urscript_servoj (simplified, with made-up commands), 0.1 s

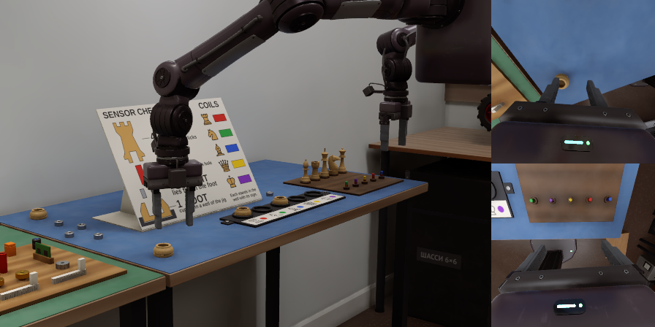R joints 93 65 -116 130 -71 -15 152, 323 -241 126, 1 0 -100, 0 -100 0, 110. L joints 88 68 -124 65 -56 14 58, 441 562 57, 0 -1 -100, -56 -83 1, 54. Torso joints 811. Base. Camera -488 1615 429, 57 -80 -18, -81 -58 0
right: servoj([1.6147, 1.1409, -2.0196, 2.2717, -1.2369, -0.2531, 2.6530])
right: rq_move(0)
left: servoj([1.5318, 1.1807, -2.1625, 1.1391, -0.9827, 0.2386, 1.0114])
left: rq_move(131)
set_torso([0.811])
set_base([0.000, 0.000, 0.0000])

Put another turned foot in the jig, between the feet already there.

right: servoj([1.6146, 1.1415, -2.0196, 2.2715, -1.2368, -0.2528, 2.6521])
left: servoj([1.4872, 1.1490, -2.1687, 1.0108, -0.9595, 0.3069, 0.9477])
